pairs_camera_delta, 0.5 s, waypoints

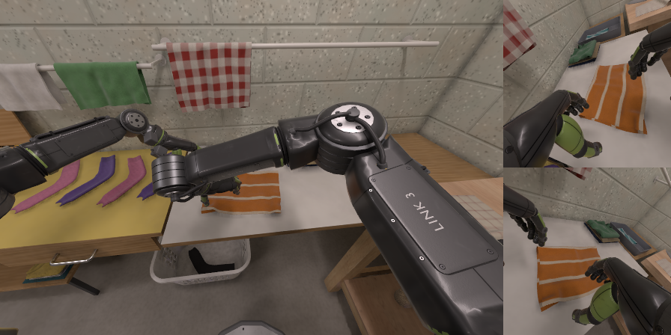R -101 80 513, -10 65 75, 68 -51 53, 69, tips 15 5 125, 21 89 125, 4 90 126, -13 90 121, -27 88 110. L -208 5 601, 14 84 53, -78 42 -47, 70, tips 15 -4 124, 22 -89 125, 4 -89 125, -13 -89 122, -28 -91 108. Base. Head 0 40. Camera 506, 0 -76 -65

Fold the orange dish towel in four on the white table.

R: position x=-2 y=+0 z=+0 rotation rx=+0.0 ry=+0.1 rz=-0.1 grip=+1 thumb thumb_x=+0 thumb_y=+0 thumb_z=+0 index index_x=+0 index_y=-1 index_z=+0 middle middle_x=+0 middle_y=+0 middle_z=+0 ring ring_x=+0 ring_y=+0 ring_z=+0 little little_x=-1 little_y=+3 little_z=-1 | L: position x=-2 y=+0 z=+0 rotation rx=+0.0 ry=+0.0 rz=-0.1 grip=+1 thumb thumb_x=+0 thumb_y=+0 thumb_z=+0 index index_x=+0 index_y=+0 index_z=+0 middle middle_x=+0 middle_y=+0 middle_z=+0 ring ring_x=+0 ring_y=+1 ring_z=+0 little little_x=+0 little_y=+0 little_z=+0 | base forward=+2 left=+75 turn_left=-12.6
